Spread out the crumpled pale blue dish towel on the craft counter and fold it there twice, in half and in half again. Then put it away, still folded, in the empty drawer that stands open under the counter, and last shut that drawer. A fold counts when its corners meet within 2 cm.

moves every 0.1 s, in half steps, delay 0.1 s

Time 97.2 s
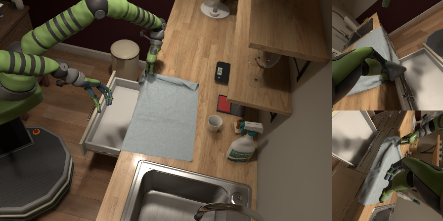C552 R457767455552568449551523583052t515507646i523574644m506575644e341678422 L507795543500600500513500599000t508461645i522464641m504451647e444691528

R509506493502500498500
R524514485506500497500
R548528470511500495500
R568540458515500494500
R581550450517500492500
R590554447519502490500
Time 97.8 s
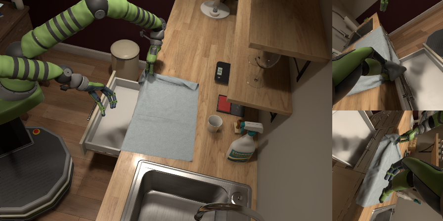C552 R463771451553570452552519583052t515507646i523574644m506575644e345683419 L507795543500600500513500599000t508461645i522464641m504451647e444691528

R592554445521502491500
R594556446522500489500 Lm501517491
R594556446522500489500 Lt508482499i498502497m502509494
R592556445520500488500 Lt507504502i502486501m502496496
R583556452515500490500 Lt507519502i502478502m502486498
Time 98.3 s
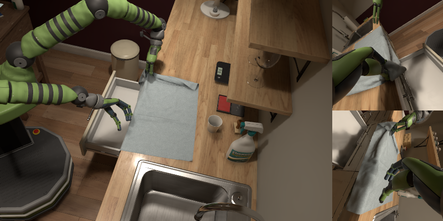C552 R481782442556573461553504585052t515507646i523574644m506575644e354705409 L507795543500600500513500599000t508461645i522463641m504451647e444691528

R570556459511500493500 Lt507525502i502477502m500488497
R550554470507500495500 Lt506526500i500478501m500490498
R533548482 Lt501509499i499491500m500497499
R517536490 Lt499501499i499498500
R506524497 Lt499497500i500503501
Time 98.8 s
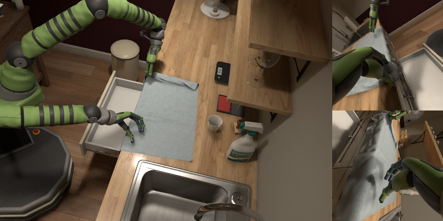C552 R495793435559573467553495584052t515507646i523574644m506575644e360732408 L507795543500600500513500599035t516484647i523434643m506436643e444691528

R500512500 L498496502
L498496504502500498500
L498496512504498497500
L499496522509496495500
L502498534513494492500
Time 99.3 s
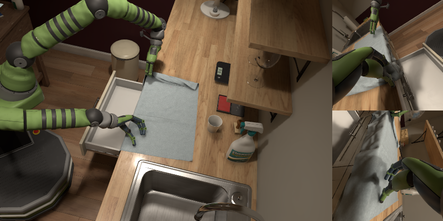C552 R496797434560573467553495585052t515507646i523574644m506575644e360736409 L507795543500600501513499599030t515481647i523437644m506436643e444691528

L505498543517494490500
L508496547520492486500
L510494548522492487500
L514492546524490485500
L517492543524490485500
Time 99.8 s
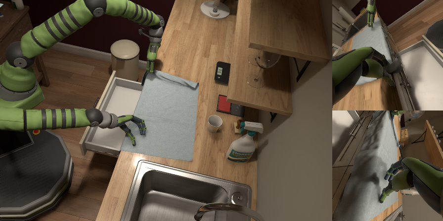C552 R496797434560573467553495585052t515507646i523574644m506575644e360736409 L509795551506599511508488599030t515481647i523437644m506436643e442688528

L516494534522492487500
L513494526516494488500
L506496517
L501496510505498495500
hold
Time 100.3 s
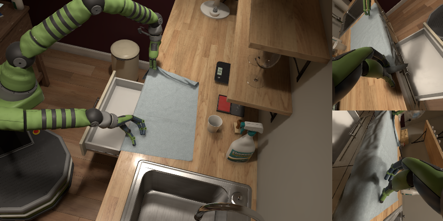C552 R496797434560573467553495585052t515507646i523574644m506575644e360736409 L513794559514596524501475597030t515481647i523437644m506436643e441685527

hold
hold
hold
hold
hold
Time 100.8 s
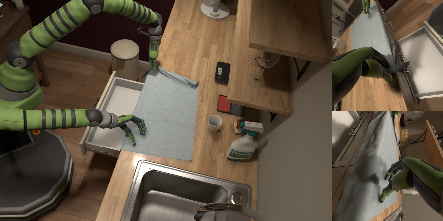C552 R496797434560573467553495585052t515507646i523574644m506575644e360736409 L513794559515596525501474597030t515481647i523437644m506436643e440685527

R496496501
hold
hold
hold
hold
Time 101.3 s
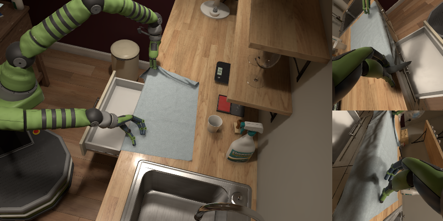C552 R496797434560573467553495585052t515507646i523574644m506575644e360735409 L513794559515596525501474597030t515481647i523437644m506436643e440685527

hold
hold
hold
hold
hold
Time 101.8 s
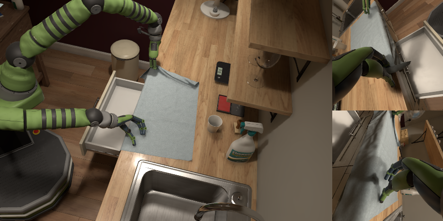C552 R496797434560573467553495585052t515507646i523574644m506575644e360735409 L513794559515596525501474597030t515481647i523437644m506436643e440685527

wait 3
L498498500
R496500499 L498500500
R496502499
L502502498
R496502501 L510500497501498496500
L521500493501498490500
R496502501 L534500488502496486500e509508493
Ri501501500 L542498485500496482500e509508493
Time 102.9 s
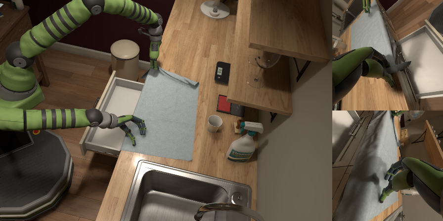C552 R496797434560573467553495585052t515507646i523574644m506575644e360736409 L515795559516595526500474597030t515481647i523437644m506436643e441685527

L550498486500496482500
L552496487501496480500
Ri501501500 L554496487500496482500
L554496487502496482500
L554498489502496484500
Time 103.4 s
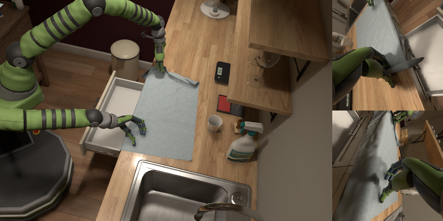C552 R496797434560573467553495584052t515507646i523574644m506575644e360736409 L525795556526593527494474596030t515481647i523437644m506436643e442686525

L554498491502496486500
Ri501501500 L554498491502498486500
L556496491502498486500
L554498491502498486500
L552498491502496486500
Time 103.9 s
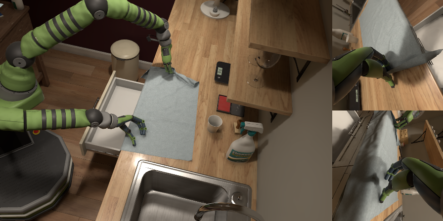C552 R496797434560573467553495584052t515507646i523574643m506575644e360736409 L536795554534590528490474596030t515481647i523437644m506436643e445690525

L543496494502496488500
L531496494499498490500
Ri501501501 L519496496
hold
hold
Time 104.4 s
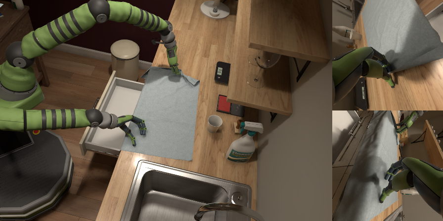C552 R496797434560573467553495584052t515507646i523574643m506575644e360736409 L545794553540587529486474596030t515481647i523437644m506436643e447694525

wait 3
Ri501502501
L498498502
L504498501
L514498500501498496500
L528498500503498494500
Ri501502500 L540498499503496490500
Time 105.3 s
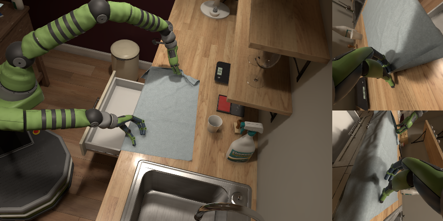C552 R496797434560573467553494584052t515507646i523574644m506575644e360736409 L546794552541587529486474596030t515481647i523437644m506436643e447695525

L548500500501496490500
L554498501502496488500
L556498505502496486500
L556498507504494486500
L555498511504494486500
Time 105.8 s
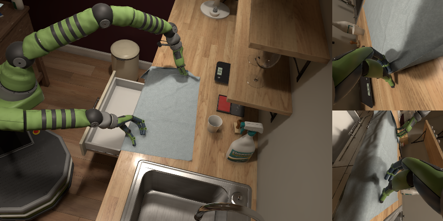C552 R496797434560573467553494584052t515507646i523574644m506575644e360736409 L556795552545583532482474595030t515481647i523437644m506436643e450701525

L553498515504494486500
L548498520504494486500
L541498524502496488500
L529498522501498490500
Ri500502501 L520496517
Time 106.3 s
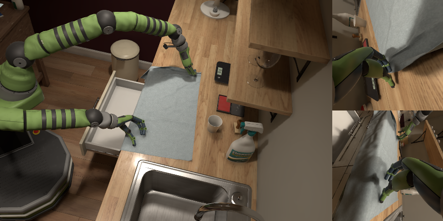C552 R496797434560573467553494584052t515507646i523574644m506575644e360736409 L567795556551579535476474593030t515481647i523437644m506436643e453710526

L511496509
hold
hold
L498498502500498498500
Ri501502500
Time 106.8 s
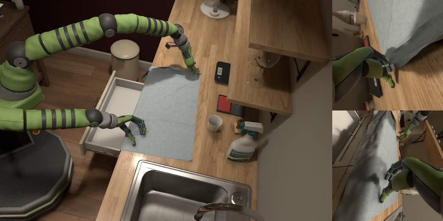C552 R496797434560573467553495584052t515507646i523574644m506575644e360736409 L570794558553577535475474593030t515481647i523437644m506436643e454714528

R496502501
hold
hold
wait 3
L495498495493496493500
Ri502502501 L494498487486492484500
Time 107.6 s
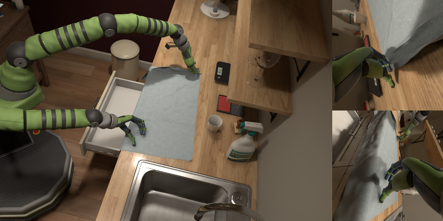C552 R496797434560573467553495584052t515507646i523574643m506575644e360736409 L570794558553577536474474593030t515481647i523437644m506436643e454713528

L490500481481490479500
L491502475481488477500
L491508477486492484500
L494510481
L496510487e500504498
